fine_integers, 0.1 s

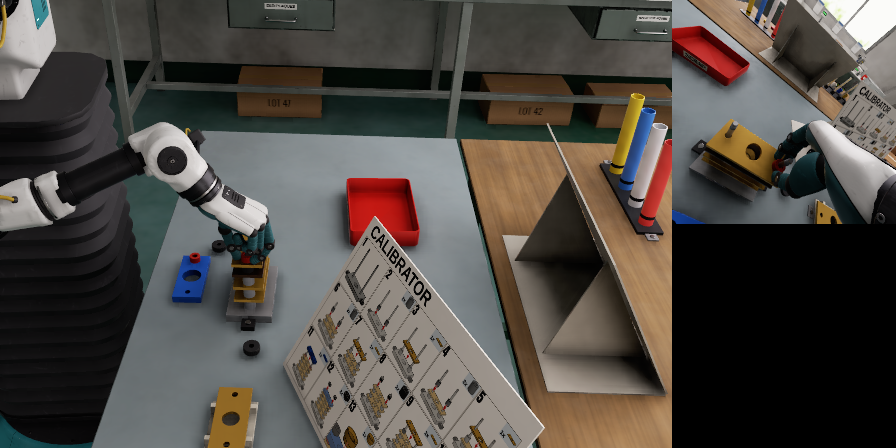R 445 -392 937, 0 0 -100, 99 -10 0, 14, tips 15 31 125, 24 60 126, 6 60 126, -10 40 66, -21 39 60. Base. Camera 498 -1347 1683, 8 81 -58, 100 -8 3
44524,-39152,93718,-23305,-21048,-24,1402,1506,3091,12490,2412,5999,12590,600,5986,12599,-1019,3990,6576,-2150,3862,5982,0,0,0

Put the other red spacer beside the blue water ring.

44494,-39133,93673,-23302,-21046,-26,0,1606,4391,12090,2312,5299,12390,600,5486,12299,-1019,3990,6276,-2050,3862,5682,-1,0,0
